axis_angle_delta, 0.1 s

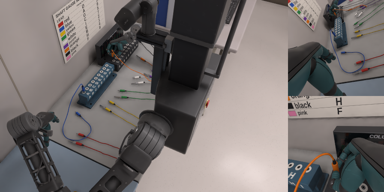R 544 -365 93, -2 63 -77, 100 2 -1, 2, tips 18 34 106, 18 58 108, 7 45 63, -10 44 55. L 445 287 226, 0 0 -100, -34 94 0, 96, tips 15 12 123, 21 -106 124, 4 -106 125, -13 -107 122. Base. Camera -126 666 1148, 26 -60 -76, -90 -43 3

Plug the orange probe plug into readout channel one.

right position: 0.1 0.0 -0.6; rotation: -0.69 -0.63 -0.35 0.3; gripper: 0.0; thumb: 0.1 0.8 -0.4; index: 0.2 -0.8 -0.4; middle: 0.0 0.0 0.1; ring: 0.0 0.0 0.0
left position: 0.0 0.0 0.0; rotation: -0.96 0.26 0.11 0.1
base: 0.0 0.0 0.0
